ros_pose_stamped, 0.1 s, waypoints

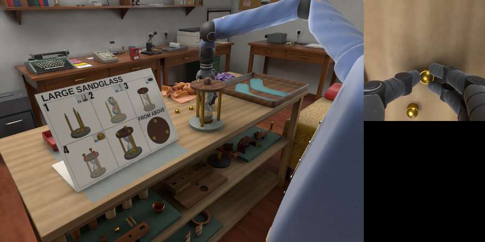R 773 -342 24, 0 0 -100, -100 9 0, 11, tips 0 -17 176, 15 17 178, -15 17 178. Base. Camera 24 578 493, 63 -64 -44, -71 -70 -1
pose: {position: {x: 0.7730, y: -0.3424, z: 0.0237}, orientation: {x: -0.675, y: 0.738, z: 0.000, w: 0.000}}
gripper: {position: 0.0115}
thumb: {thumb_x: 0.0000, thumb_y: -0.0172, thumb_z: 0.1758}
index: {index_x: 0.0152, index_y: 0.0166, index_z: 0.1776}
middle: {middle_x: -0.0152, middle_y: 0.0169, middle_z: 0.1779}
base: {forward: 0.0000, left: 0.0000, turn_left: 0.000}

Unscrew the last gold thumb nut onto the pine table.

pose: {position: {x: 0.7731, y: -0.3426, z: 0.0244}, orientation: {x: -0.676, y: 0.737, z: -0.001, w: 0.001}}
gripper: {position: 0.0162}
thumb: {thumb_x: 0.0000, thumb_y: -0.0202, thumb_z: 0.1760}
index: {index_x: 0.0152, index_y: 0.0196, index_z: 0.1777}
middle: {middle_x: -0.0152, middle_y: 0.0199, middle_z: 0.1779}
base: {forward: 0.0005, left: -0.0004, turn_left: 0.000}
